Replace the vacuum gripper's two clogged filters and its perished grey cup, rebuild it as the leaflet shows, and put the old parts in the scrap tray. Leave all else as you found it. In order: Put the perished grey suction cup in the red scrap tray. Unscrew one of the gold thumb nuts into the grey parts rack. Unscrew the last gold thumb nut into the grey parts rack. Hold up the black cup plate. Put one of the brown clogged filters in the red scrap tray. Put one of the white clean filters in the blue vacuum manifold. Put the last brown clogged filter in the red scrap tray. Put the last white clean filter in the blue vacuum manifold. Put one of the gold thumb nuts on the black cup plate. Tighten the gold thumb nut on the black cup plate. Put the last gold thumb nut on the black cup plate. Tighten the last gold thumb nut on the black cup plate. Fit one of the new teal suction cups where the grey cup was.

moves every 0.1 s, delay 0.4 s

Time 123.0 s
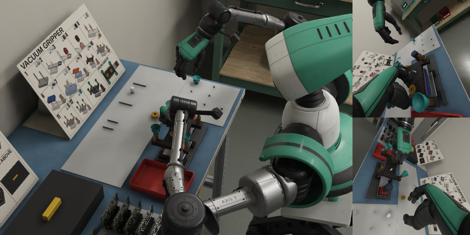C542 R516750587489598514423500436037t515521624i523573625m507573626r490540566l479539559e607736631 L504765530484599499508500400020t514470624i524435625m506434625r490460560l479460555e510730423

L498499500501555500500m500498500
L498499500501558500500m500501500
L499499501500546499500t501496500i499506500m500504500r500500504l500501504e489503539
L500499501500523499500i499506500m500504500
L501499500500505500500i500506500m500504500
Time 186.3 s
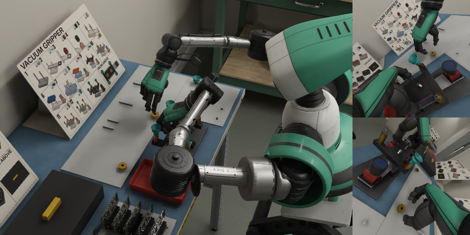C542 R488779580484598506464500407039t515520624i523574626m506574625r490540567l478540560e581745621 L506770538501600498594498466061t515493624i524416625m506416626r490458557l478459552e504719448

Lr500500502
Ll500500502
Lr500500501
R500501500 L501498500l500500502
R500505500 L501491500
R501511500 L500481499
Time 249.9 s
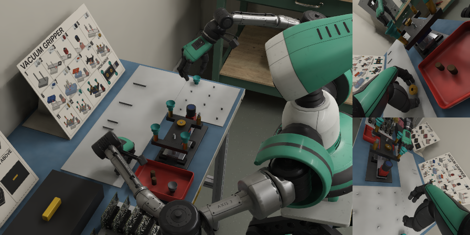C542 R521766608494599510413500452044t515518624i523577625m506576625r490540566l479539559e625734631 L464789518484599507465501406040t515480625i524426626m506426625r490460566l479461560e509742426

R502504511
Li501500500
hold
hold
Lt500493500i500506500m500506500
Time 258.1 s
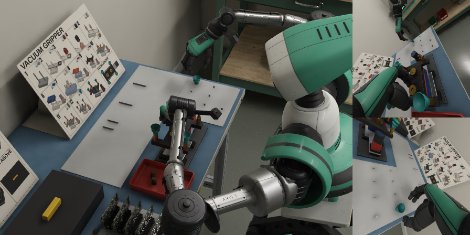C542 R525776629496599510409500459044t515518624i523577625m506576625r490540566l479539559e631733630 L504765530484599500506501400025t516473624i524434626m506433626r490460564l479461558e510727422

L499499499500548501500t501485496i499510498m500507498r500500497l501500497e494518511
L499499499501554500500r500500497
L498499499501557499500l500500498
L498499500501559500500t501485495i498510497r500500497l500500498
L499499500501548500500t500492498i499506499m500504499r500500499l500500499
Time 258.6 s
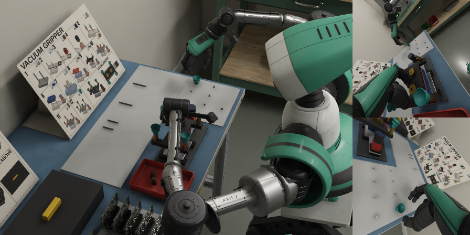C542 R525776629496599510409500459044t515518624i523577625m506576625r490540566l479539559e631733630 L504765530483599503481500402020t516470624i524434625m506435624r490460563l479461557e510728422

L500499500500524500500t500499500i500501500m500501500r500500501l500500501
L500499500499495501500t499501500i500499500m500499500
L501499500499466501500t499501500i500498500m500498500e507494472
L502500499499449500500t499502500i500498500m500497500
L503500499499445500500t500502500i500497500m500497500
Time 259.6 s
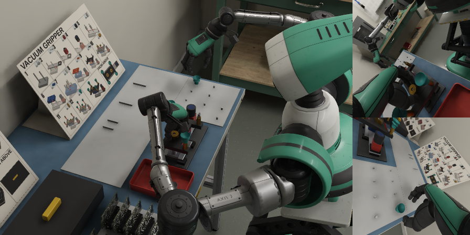C542 R525776629496599510409500459044t515518624i523577625m506576625r490540566l479539559e631733630 L504765530486599509444500417026t515473625i524431626m506432625r490460561l479461555e508733427

Lt500497499i499501500m500501499
L500500500500503500500t501491497i499503499m500504498r500499498l500500498
L500500499500518500500t501485495i499506498m500506497r500500497l501500497
L499499498500536500500t501484495i499508498m500507497r500500497
L499499499501547500500m500508498r500500497l501499497
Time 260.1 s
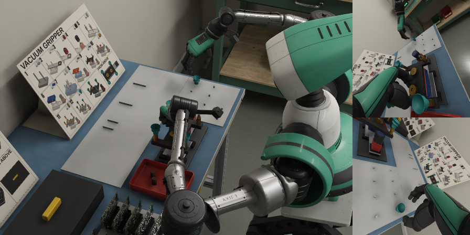C542 R525776629496599510409500459044t515518624i523577625m506576625r490540566l479539559e631733630 L504765530484599499508501400022t515472625i524435625m506434626r490460566l478461560e510728422

L498499499501552500500m500508497r500500497
L498499499501555500500r500500497l500500498
L498499500501558500500t499486496r500500497l500500498e486507541
L498498500501550500500t499491498i499505499m500505499r500500499
L499498501500527500500t500498500i500501500m500501500r500500501l500500501
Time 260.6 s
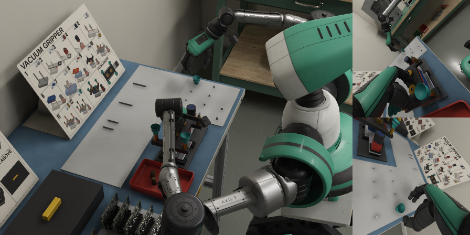C542 R525776629496599510409500459044t515518624i523577625m506576625r490540566l479539559e631733630 L504765530485599506463500407019t516469624i524435625m506434625r490460562l479461556e509731423

Lt500501500i500499500m500499500
Lt499501500i500499500m500498500
Lt499502499i500498499m500498499
L500500500t499502500i500498500m500497500
Lt499502500i500498500m500498500
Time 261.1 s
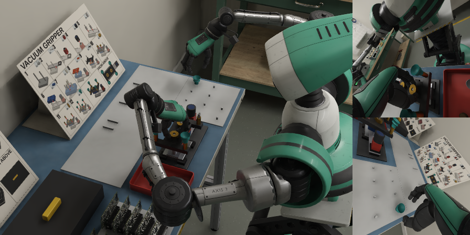C542 R524776629496599510409501459044t515518624i523577625m506576625r490540566l479539559e631733630 L503765530495598518406501467021t518470624i524434626m506434626r491460560l479460554e504735439

Lt499502500i500498500r500500501l501500501
L501500499500498500500t499502500r500500502l500500502
L501501499500480500500t499502500r500499503
L502502500499458500500t499502500r500499503l500500502e509495465
L503501500499447500500r500500502l500500502
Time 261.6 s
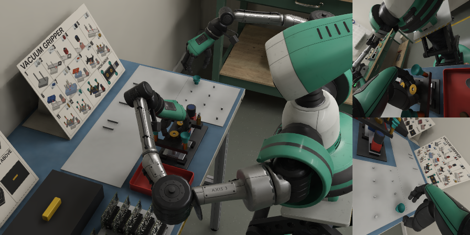C542 R525776629496599510409500459044t515518624i523577625m506576625r490540566l479539559e631733630 L503765530495598517406501467027t517473624i524431626m506430625r490460561l479460555e504735440

L503499500500445500500r499500502
L503499500501446500500l500500501
L502499501500448500500r500500501
L502499502500456500500t500497500i499504500m500504500l501501501e502485497
L501499502501476501500t500496500i499505500m500505500
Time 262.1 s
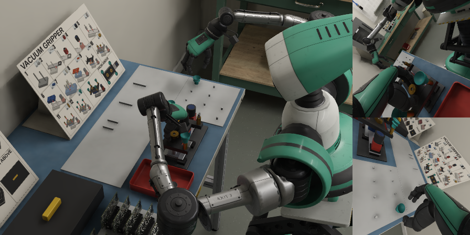C542 R524776629496599510409500459044t515518624i523577625m506576625r490540566l479539559e631733630 L503766530486599509442500419030t516476624i524430625m506430625r491459565l478460558e507733429

Li500505500m500505500
L500500499500501500500t500497500i500504500m500503500
L500500499500508500500t500499500i500501500
L500500499500525500500t500494499i499503499m500504498r500500498l500499498
L499500498500541500500t501490497i499505498m500505497r500500497l500500497
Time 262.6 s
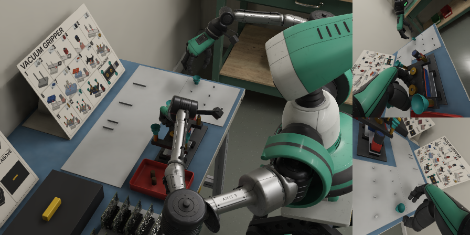C542 R525776629496599510409500459044t515518624i523577625m506576625r490540566l479539559e631733630 L504766530483599499508501400024t515473624i523434625m506434625r490460566l479461560e510727422

L499499498501550500500t501489497i499507498m500506497l501500497
L498499498501554500500t501488497i499508498m500507498r500500497l501500497
L498499499501556500500t500487496i499509497m500508497r500500497e487509534
L498499500501557500500t500489497i499508498m500507498l500500498
L499498500501541500500t500495499i500504499m500503499r499500500l501500500
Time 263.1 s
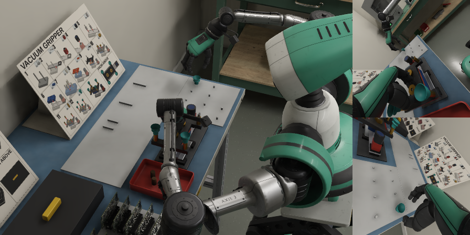C542 R525776629496599510409500459044t515518624i523577625m506576625r490540566l479539559e631733630 L504766530484599506465500406021t516470624i523434625m506435625r490460564l479461557e510730423

Lt500501500i500499500m500499500r500500502l500500501
L501499499499485501500i500498500m500498500e503496488
L502499499499459501500t499501500i500498500m500498500l500500501
L502500499499447500500t500502500i500498500m500498500e513491459
L502500500500445500500i500498500m500498500
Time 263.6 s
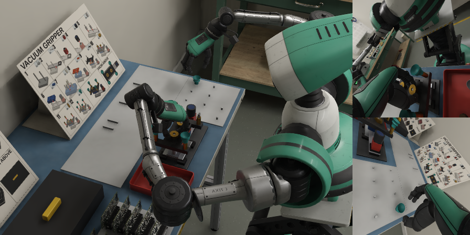C542 R524776629496599510409501459044t515518624i523577625m506576625r490540566l479539559e631733630 L503766530495598517406501467021t516471624i524434625m506435625r490460561l479461555e504735439

L502500501500446500500m500499499
L502500502500448500500
L502499502501454500500t499498501i500504500m500504500r499500504l500500503
L501498501502473501500t499497501i500505500e501491500
Lt499496500i500505500m500504500
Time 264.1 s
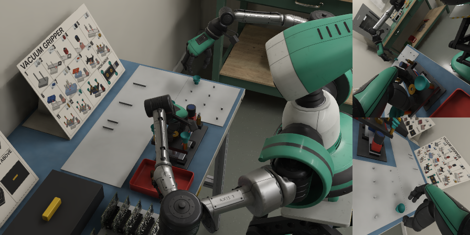C542 R525776629496599510409500459044t515518624i523577625m506576625r490540566l479539559e631733630 L504766529485599507457499410027t516473624i524431625m506432626r491460563l479461556e508731425

L500500500500500500500t500497499i500500499m500501499r500499500
L500500499500506500500t501491497i499503499m500504498r500500497l500500498
L500500499500523500500t502485495i499506498m499507497
L499499498500540500500i499507498r500500497l501500497
L498499499501550500500t500486496i499508498m500509497r500500497e494519512
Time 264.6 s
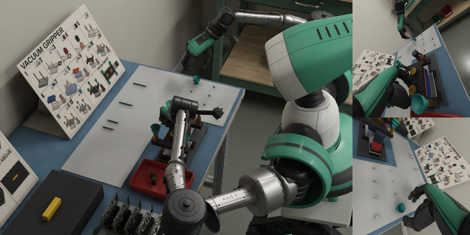C542 R525776629496599510409500459044t515518624i523577625m506576625r490540566l479539559e631733630 L504766530483599499508501400022t515472625i524435626m507434626r490460566l479461559e510727422

L498499499501556500500r500500497l501499498
L498499500501558500500i499508498r500500497l501499498
L498499500501558500500t498488496i499507498m500508497l500500498
L499498500501541500500t499494498i499503499m500503499r500500499l500501500
Lt501500500i500499500m500499500r500500502l500501501
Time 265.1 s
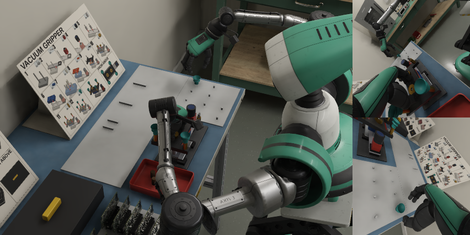C542 R525776629496599510409500459044t515518624i523577625m506576625r490540566l479539559e631733630 L504766529486599509448500414019t517469624i524435625m506434625r490460562l479461556e509731424

L501499500499486501500t500501500i500498500r500500502e503495488
L502499500499459501500i500498500m500498500
L502500500499447500500t499501500i500498500m500498500
L502500500500445499500t500502500i500498500m500497500
L502500501500446500500m500498500e511485473
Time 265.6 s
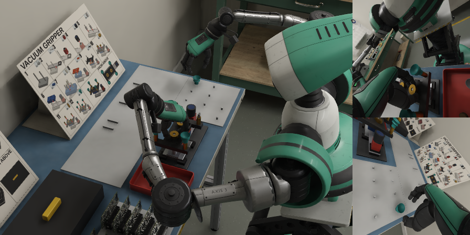C542 R524776629496599510409501459044t515518624i523577625m506576625r490540566l479539559e631733630 L503766530495598517407501464022t518471624i524434625m507433625r490460561l479461555e504737439

L502500501500448500500i500499500
L502499501500455500500t498498500i500503500m500504500r500500505l500500505
L501499501500474501500t498497500i500505500m500505500
Lm500505500l500500503
Li499500500m500501499
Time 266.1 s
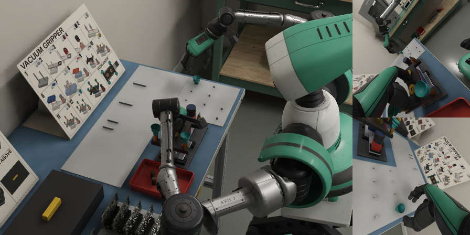C542 R524776629496599510409500459044t515518624i523577625m506576625r490540566l479539559e631733630 L504766530484599504476500403028t517473624i524431625m507430625r490460562l479461555e509732423

L500500499500506500500t501492498i499502499m499503498r500499498l501500498
L500500499500524500500t501487496i499505498m499505497r500500497l501500497
L499500498501540500500t501486496i499506498m500506498r500500497
L498499499501549500500t501486496i499507498m500507498r500500497l501500497
L498499499501553500500i499508498r500500497e490510522
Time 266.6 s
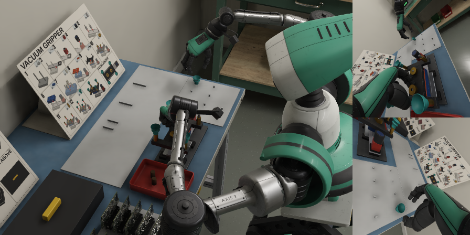C542 R525776629496599510409501459044t515518624i523577625m506576625r490540566l479539559e631733630 L504766530483599499506500400023t515472624i524434625m507434625r490460566l478461559e510729423

L498499500501556500500r500500497l501499498
L498499500501558500500t500487496i499509498l500500498
L499499500501543500500t500494498i500504499m500503499l500500499e491502535
L500499500500519500500t499500500i500499500m500499500r500500501l500501501
Lt500501500
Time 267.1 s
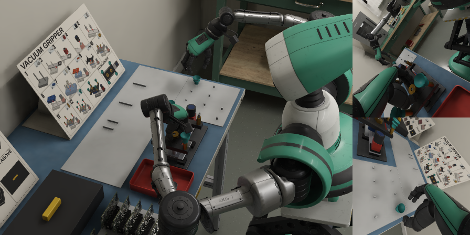C542 R525776629496599510409501459044t515518624i523577625m506576625r490540566l479539559e631733630 L503766529488598512433501426020t516469624i523434625m506435625r490460561l479461555e508733427

Lt499501500i500498500m500498500
R500500500 Lt500501500i500498500m500498500
Lt500501500m500498500
Li500501500
L501500500500485500500
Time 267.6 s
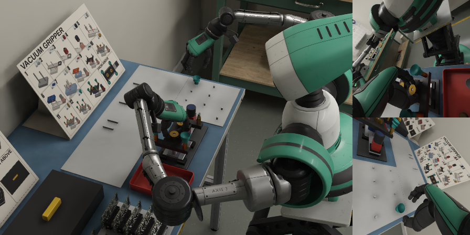C542 R525776629496599510409500459044t515518624i523577625m506576625r490540566l479539559e631733630 L504766530495598517406501467024t516471624i524432625m506434625r491460561l479461555e504735439

L502500500499462500500t499503500i499500500m500499500r500500502l500500502
L502500500499448500500i500499500e512492460
L502499500500445500500
L503499501500446500500t500501500r500500502l500500502
L503499501500448500500t500501500
L502499502501453500500t500498500i500502500m500503500r499500502l500499502
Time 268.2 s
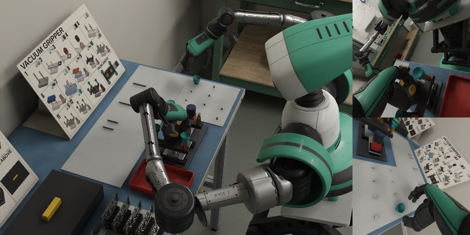C542 R524776629496599510409500459044t515518624i523577625m506576625r490540566l479539559e631733630 L503766530489599513424500435028t516474624i523431625m506431625r491460562l479462556e505735434

L500499501501471501500t500496500i500504500m500505500
Li500504500m500505500
L500500500500500500500t500497500i500504500m500504500
L500500500500505500500t500499500i500501500m500502499
L500500499500521500500t500492498i499503499m500504498r500499498l501500498e501502497
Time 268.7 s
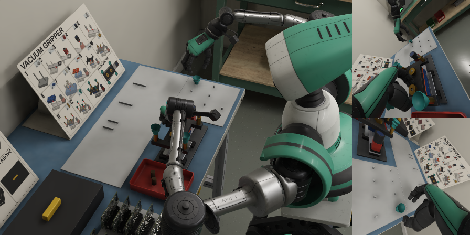C542 R525776629496599510409500459044t515518624i523577625m506576625r490540566l479539559e631733630 L504766530484599500504500400027t515474624i524432625m506432625r490460565l479461559e510729422

L500500498500539500500t501486496i499506498m500507497r500500497
L498499498501549500500t501485495i499507498m500507497l501500497
L498499499501553500500t500485496i499508498m500509497r500500497
L498499499501556500500t499486496r500500497l501500498e488510532
L498499500501558499500r500500497l500500498
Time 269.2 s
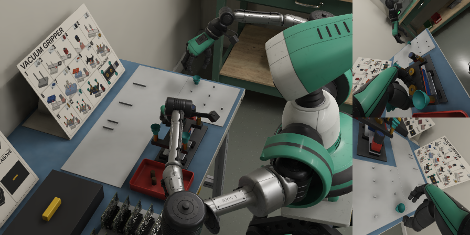C542 R525776629496599510409500459044t515518624i523577625m506576625r490540566l479539559e631733630 L504766530483599502487500401021t516471624i523435625m506435625r490460564l479461558e510729422

L498499501501545499500t499493498i499504499m500505498r500500499l500500499
L499499501500522500500t500500499i500500499m500500499r500500502l500500501
L500499500500492500500t500501500i500499500m500499500r500500502e501496494
L502499500499464500500t499501500i500499500m500498500
L502499500499449500500t499502500i500498500m500498500
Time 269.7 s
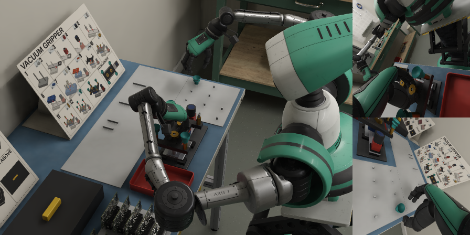C542 R525776629496599511409500459044t515518624i523577625m506576625r490540566l479539559e631733630 L503766530493598516410501457019t517470624i524435625m506435625r490460560l479460555e505734435

L502500500499445500500t500502500i500498500m500498500
L502500501500446500500i500498500e512484471
L503500501500448500500i500499500m500498500l500500501
L502499501500452500500t498500501i500502500m500503500r500499504l500500504
L501499501501469501500t498497501i500505500m500505500
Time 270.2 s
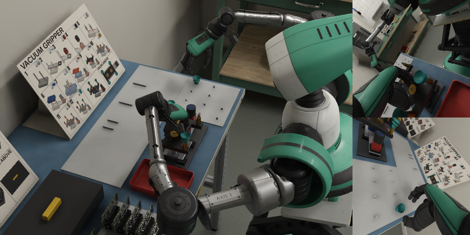C542 R525776629496599510409500459044t515518624i523577625m506576625r490540566l479539559e631733630 L503766530487599511437500422025t517472624i524432625m506432625r490460562l479461556e507733430

L501499501501489501500m500505500
L500500500500499500500t500499500i499500500m500501500
L500500500500504500500t501494498i499501499m500502498r500500499l501500499
L500500499500520500500t501489496i499504498m500505497r500500497l501500497
L499499498500537500500t501486495i500506498m500506497
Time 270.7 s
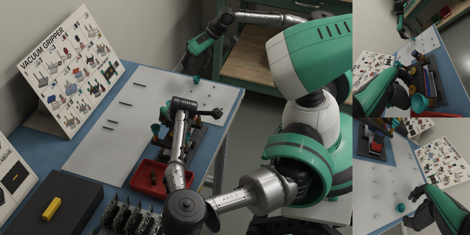C542 R525776629496599510409500459044t515518624i523577625m506576625r490540566l479539559e631733630 L504766530483599499508501400023t515472625i524434625m506434626r490460566l478461560e510727422

L499499499501547500500i499507498m500507497r500500497l501500497
L499499499501551500500t500487496i499508498r500500497
L499498499501554500500l500500498e488509530
L498498500501557500500r500500497l500500498
L498498500501549500500t500492498i499505499m500504499r500500499l500500499
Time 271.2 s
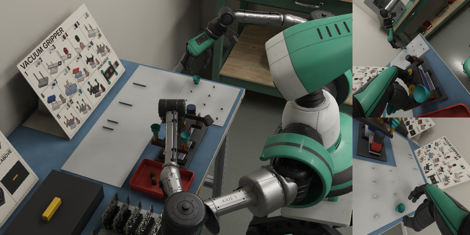C542 R524776629496599510409500459044t515518624i523577625m506576625r490540566l479539559e631733630 L504766530484599505471500404020t516469623i524434625m506435625r490460563l479460557e510729422

L499498500501526500500t500499500i500501500m500501500r500500501l500500501
L501498500500498501500t500501500i500499500m500499500
L502499500499469501500t499501500i500499500m500498500e506493474
L502500499499450500500t499501500i500498500m500498500
L502500499499445500500m500498500
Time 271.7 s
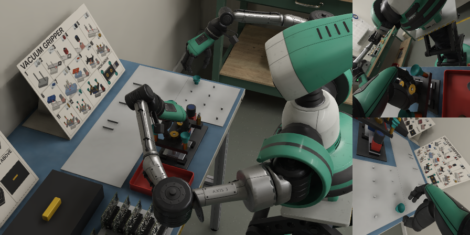C542 R524776629496599510409501459044t515518624i523577625m506576625r490540566l479539559e631733630 L503766530495598517406502465021t516470623i523433625m506435625r490460560l479460554e504735438

L503499500500446500500
L503499501500448500500i500501500e509485482
L502500502500451500500t500501500i500499500r500500503l500500502
L501500502501465501500t500498500i500504500m500504500r500500505l500501504
L501499501501485501500
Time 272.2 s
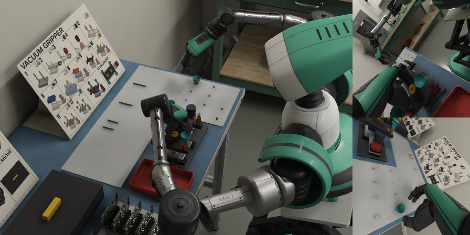C542 R524776629496599510409500459044t515518624i523577625m506576625r490540566l479539559e631733630 L503766530485599508450500413026t515472624i524431625m506432625r490460561l479460556e508732427

Lt500502500i500504500m500504500
L500500499500501500500t500498500i499500500m500501500
L500500499500514500500t501491498i499503499m500504498r500500498l501499498
L499500498500533500500t501484496i499506498m499506497r500500497e500506500
L499500498501546500500t501485496i500507498m499507497l501500497
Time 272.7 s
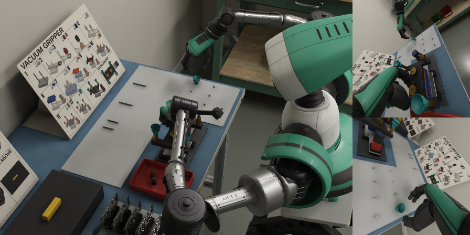C542 R525776629496599510409500459044t515518624i523577625m506576625r490540566l479539559e631733630 L504766530483599499508501400023t515472624i524434625m507434625r490460566l478461559e510726422

L498499499501553500500t500486496i499508498m500508497r500500497l500500497e491521520
L498499500501557500500i499508498m500509497r500500497
L498499500501558500500r500500497l500500498
L498499500501551500500t499491497i499505498m500506498r500500499e488505542
L499499501500529499500t500498500i500501500m500501500r500500501l500500501
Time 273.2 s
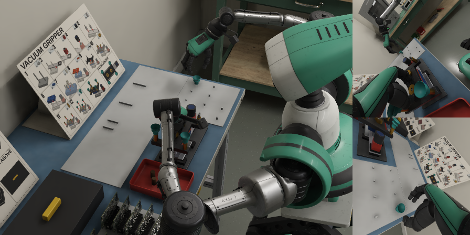C542 R525776629496599510409500459044t515518624i523577625m506576625r490540566l479539559e631733630 L504766529485599507458500409020t516469624i524435625m506435625r490460563l479461557e510729423

L500499501500509500500t500501500i500499500m500499500
L500499500t499501500i500499500m500498500
Lt499501500i500498500m500497500r500500501
Lt499502500i500497500m500497500
hold
